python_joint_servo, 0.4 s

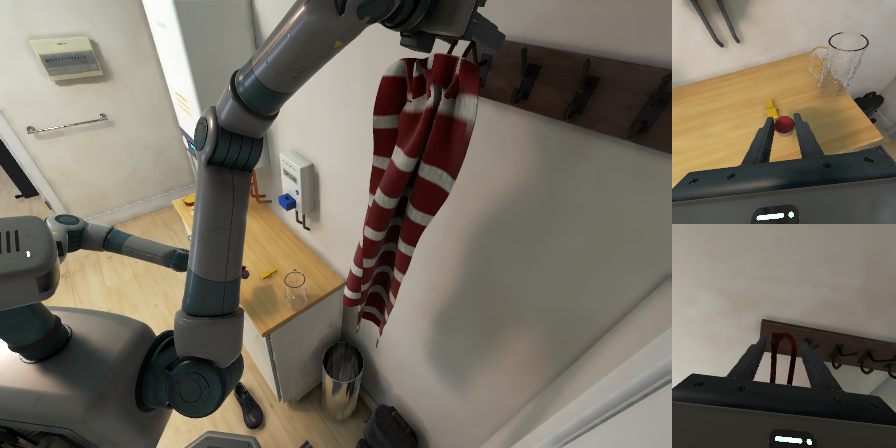R joints 139 -2 47 75 -79 -86 133, 433 -647 1019, 67 -68 -29, -70 -71 4, 64. L joints 81 26 -116 102 23 -25 -114, 654 -47 114, 43 -63 -65, -82 -57 0, 36. Torso joints 850. Camera -157 -482 1099, 77 6 -64, 10 -99 3
right.servo_j([2.433, -0.038, 0.814, 1.301, -1.387, -1.496, 2.319])
right.gripper.move(0.064)
left.servo_j([1.421, 0.459, -2.019, 1.783, 0.409, -0.445, -1.987])
left.gripper.move(0.036)
torso.move(0.850)

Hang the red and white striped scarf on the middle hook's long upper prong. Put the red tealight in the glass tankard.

right.servo_j([2.570, 0.076, 0.815, 1.266, -1.394, -1.520, 2.183])
right.gripper.move(0.054)
left.servo_j([1.420, 0.459, -2.018, 1.781, 0.408, -0.444, -1.987])
left.gripper.move(0.029)
